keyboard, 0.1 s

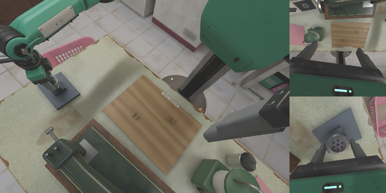R -331 536 282, -2 100 0, -44 -1 90, 68. L 127 129 -26, 0 100 0, -62 0 79, 110. Camera 637, 11 91 39, 99 -12 0

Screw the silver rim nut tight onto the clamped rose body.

R> x39
